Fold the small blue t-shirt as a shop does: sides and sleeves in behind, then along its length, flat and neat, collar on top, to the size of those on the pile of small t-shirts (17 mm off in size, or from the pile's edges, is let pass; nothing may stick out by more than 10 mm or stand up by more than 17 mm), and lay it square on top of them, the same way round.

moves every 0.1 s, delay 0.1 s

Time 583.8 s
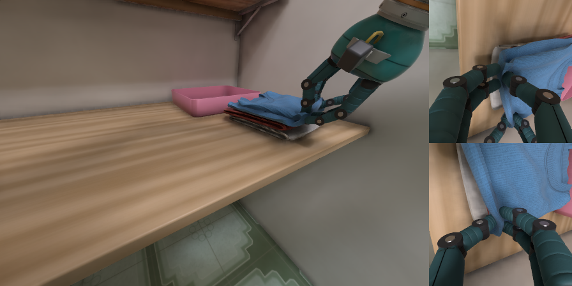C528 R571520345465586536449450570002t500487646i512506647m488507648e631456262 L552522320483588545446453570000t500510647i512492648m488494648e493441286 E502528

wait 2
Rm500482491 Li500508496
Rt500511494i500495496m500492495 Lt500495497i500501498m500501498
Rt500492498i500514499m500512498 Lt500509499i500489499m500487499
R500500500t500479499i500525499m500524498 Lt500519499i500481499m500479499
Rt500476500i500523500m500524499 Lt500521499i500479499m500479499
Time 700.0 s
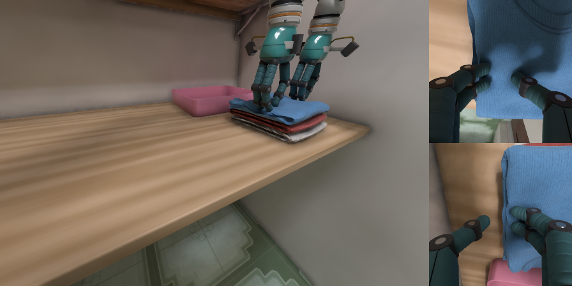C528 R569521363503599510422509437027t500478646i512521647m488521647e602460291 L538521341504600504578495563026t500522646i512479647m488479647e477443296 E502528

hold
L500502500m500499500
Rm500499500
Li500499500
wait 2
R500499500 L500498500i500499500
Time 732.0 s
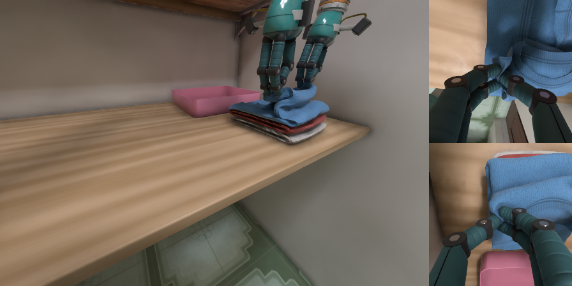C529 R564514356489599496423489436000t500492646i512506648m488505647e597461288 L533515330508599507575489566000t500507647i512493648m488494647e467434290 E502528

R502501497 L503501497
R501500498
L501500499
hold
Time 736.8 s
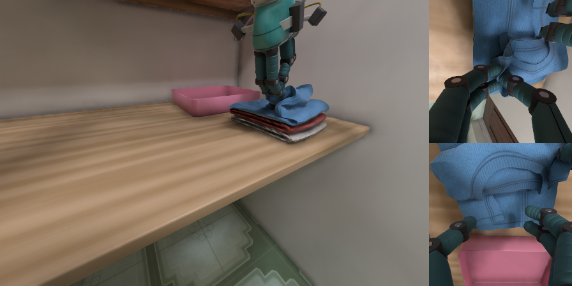C528 R544508360496600503418498442063t500459645i512539647m488539647e589454297 L537512333535588531567453558000t500506647i512493648m488495647e460417290 E502528

R496510498
R499509498
R499509498
R499509499
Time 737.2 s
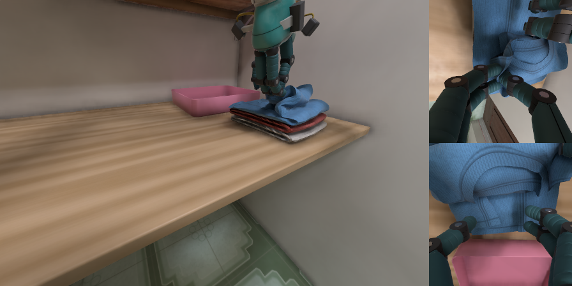C528 R542513359497600504418500443063t500459645i512539647m488539647e588456297 L537511333535588531567453558000t500506647i512493648m488495647e460417290 E502528

R499509499
R499508499
R500508499
R500508500
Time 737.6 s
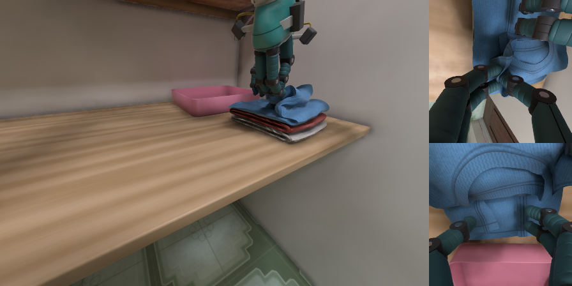C528 R542516359497600504418499443063t500459645i512539647m488539647e589458297 L537511333535588531567453558000t500506647i512493648m488495647e460417290 E502528

R500507500
R500505500
R500503499
hold
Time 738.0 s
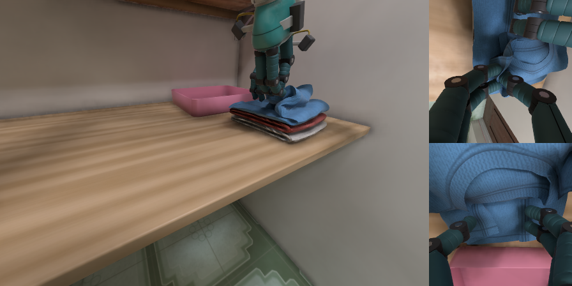C528 R542519359497600504418499443063t500459645i512539647m488539647e589459297 L537511333535588531567453558000t500506647i512493648m488495647e460417290 E502528

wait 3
R500501500
R500502500
R500503500
R500504499
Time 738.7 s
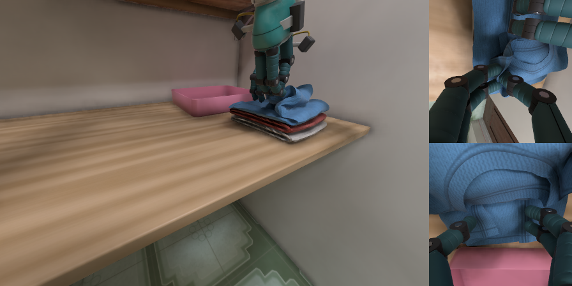C528 R542519359497600504418499443063t500459645i512539647m488539647e589460297 L537511333535588531567453558000t500506647i512493648m488495647e460417290 E502528

R500504499
R501504500
R500504501
R500504500
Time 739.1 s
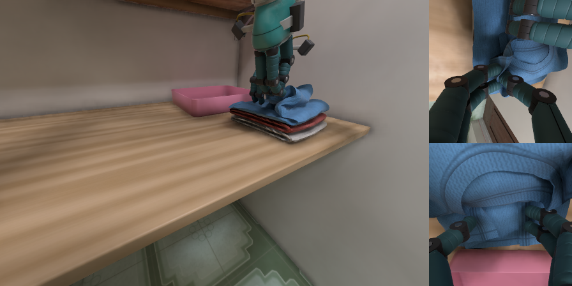C528 R542521359497600504418499443063t500459645i512539647m488539647e589460297 L537511333535588531567453558000t500506647i512493648m488495647e460417290 E502528

R500504500
R500503500
R500503499
R500503499
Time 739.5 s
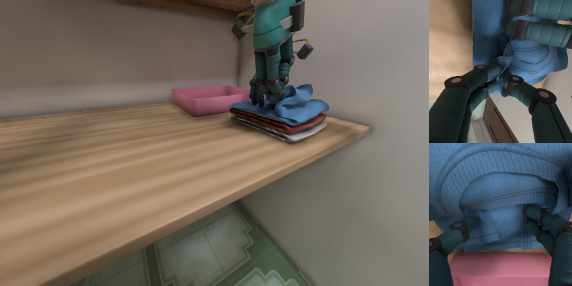C528 R542522359497600504418499443063t500459645i512539647m488539647e589461297 L537511333535588531567453558000t500506647i512493648m488495647e460417290 E502528

hold
hold
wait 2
R500501500499500500500
R499501500
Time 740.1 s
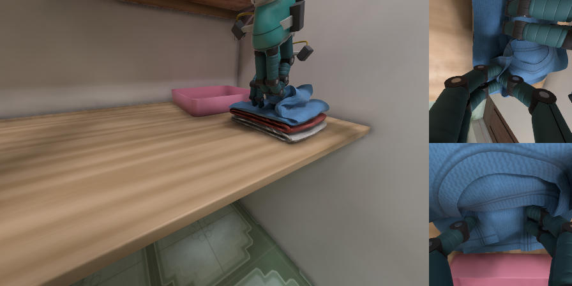C528 R542523358497600504418499443063t500459645i512539647m488539647e590462297 L537511333535588531567453558000t500506647i512493648m488495647e460417290 E502528

R499501500499500500500
R499501500499500500500
R499502500499500500500
Ri500501500
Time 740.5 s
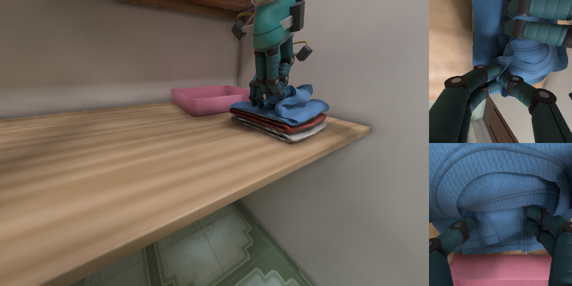C528 R542523358497600502418498443063t500459645i512539646m488539647e588462297 L537511333535588531567453558000t500506647i512493648m488495647e460417290 E502528

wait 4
Ri500502500m500501499
Rt500505500i500496500m500495499
R499501500i500495500m500495500
hold
Rt500505500i500495500m500495500
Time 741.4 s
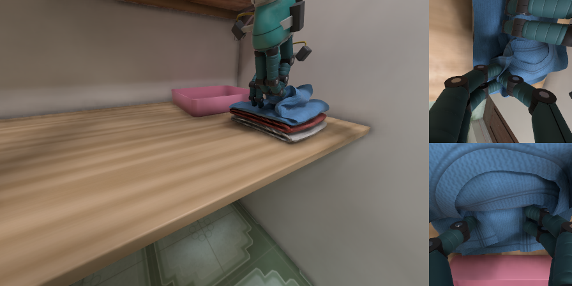C528 R542524358497600501418498443059t500461645i512537646m488537646e588462297 L537511333535588531567453558000t500506647i512493648m488495647e460417290 E502528

R500501500t500505500i500495500m500495500
Rt500505500
R499501500t500501500i500499500m500499500
Rt500505499i500497500m500497500
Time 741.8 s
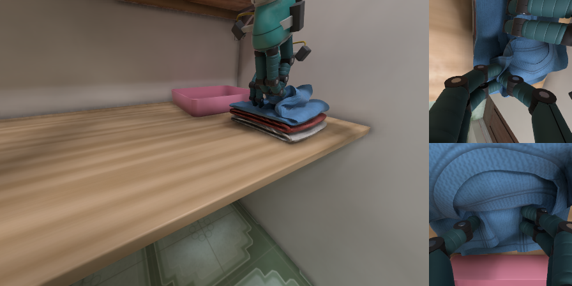C528 R541524358497600501418498443050t500465646i512533646m488532646e588462297 L537511333535588531567453558000t500506647i512493648m488495647e460417290 E502528

R500501500t500507498i500494499m500495499
hold
R501501499t500506499i500494499m500495499
Ri500496500
